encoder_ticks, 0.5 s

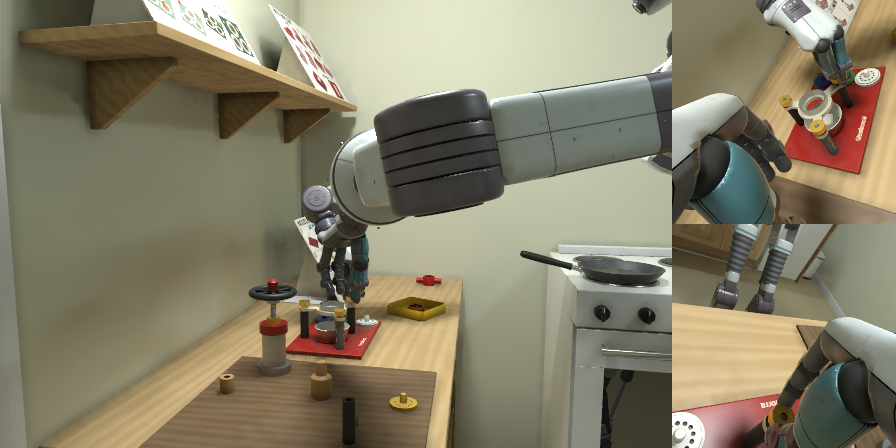R joints 93 29 -90 56 116 -97 -121, 754 -197 113, 0 0 -100, -84 54 0, 7, tips 23 39 153, 24 77 154, 9 55 78. L joints 95 45 -91 112 57 -53 38, 676 48 189, 0 0 -100, -80 60 0, 49, tips 21 -23 153, 30 -93 155, 6 -93 154. Torso joints 522. Base. Camera 282 1089 457, 37 -92 -12, -93 -37 -1
3111,2374,1023,2682,3363,942,668,7,23,39,153,24,77,154,9,55,78,3131,2564,1014,3321,2699,1439,2484,49,21,-23,153,30,-93,155,6,-93,154,522,0,0,2048

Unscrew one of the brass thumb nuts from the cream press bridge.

3110,2374,1022,2682,3363,942,667,20,21,29,153,23,85,155,9,55,86,3132,2564,1014,3321,2699,1439,2484,49,22,-23,153,30,-92,154,6,-92,154,521,0,0,2048
